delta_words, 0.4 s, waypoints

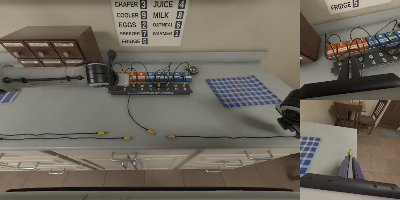R 578 401 170, 70 71 0, -1 0 -100, 17. L -141 380 444, 5 71 70, 100 0 -8, 8. Base. Head 0 50. Camera 450, 0 77 64, 100 0 0

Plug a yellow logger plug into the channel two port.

R right 0 L right 1 down 6 tipaway 0 close 8 B500500500
